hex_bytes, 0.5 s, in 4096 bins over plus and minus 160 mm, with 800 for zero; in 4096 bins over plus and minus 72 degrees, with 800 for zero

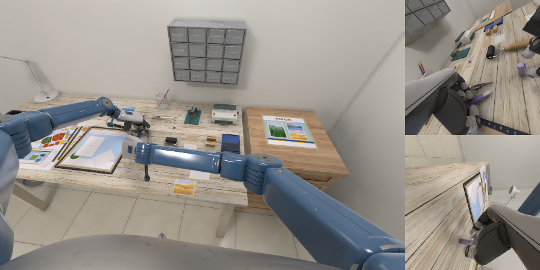R -322 696 580, 9 71 70, -99 1 12, 17, tips 21 40 177, 22 94 178, 9 62 105, -14 57 94, -30 56 84. L -399 744 750, 0 100 -1, -86 0 -52, 8, tips 25 -45 153, 25 -88 155, 9 -61 104, -14 -57 92, -30 -56 83. Camera 1496, 0 71 71, 100 0 0

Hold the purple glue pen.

7C48048CD800800800DFA8008008008008008008008008008008008008008008007FC7F8839800800800E967F982180D7F47D58128008048128017FD80E80180180E
